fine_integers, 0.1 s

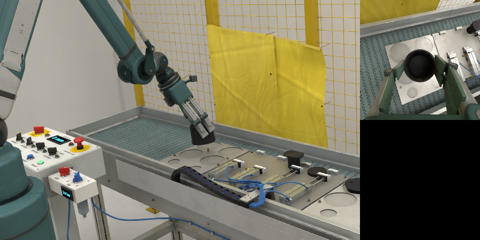R 607 -563 116, 10 -44 -89, -89 -43 11, 90. Camera -1254 -676 753, 95 10 -31, 6 -99 -12
60715,-56311,11606,23670,-14438,4516,9015

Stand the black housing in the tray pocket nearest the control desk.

63137,-52049,10307,24564,-13223,4506,8051
